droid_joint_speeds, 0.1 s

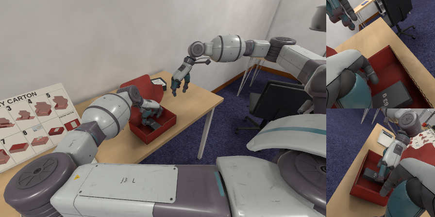R joints 118 50 -90 104 112 -59 -38, 690 -100 994, 0 0 -100, 7 100 0, 30, tips 22 23 153, 22 93 155, 9 54 93. L joints 105 49 -87 102 102 -53 -39, 693 102 877, 0 -1 -100, -11 99 -1, 34, tips 23 -21 138, 23 -96 140, 9 -54 92. Torso joints 421. Base. Camera 144 453 1480, 62 -48 -62, -62 -78 -1

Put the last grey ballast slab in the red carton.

[0.03, -0.01, 0.01, -0.01, 0.01, -0.02, 0.01, 0.74, 0.000, 0.000, 0.000, 0.000, 0.000, 0.000, 0.000, 0.000, 0.000, 0.27, 0.13, 0.12, 0.10, 0.21, -0.26, 0.06, 0.71, 0.000, 0.000, 0.000, 0.000, 0.000, 0.000, 0.000, 0.000, 0.000, -0.015, 0.000, 0.000, 0.00]
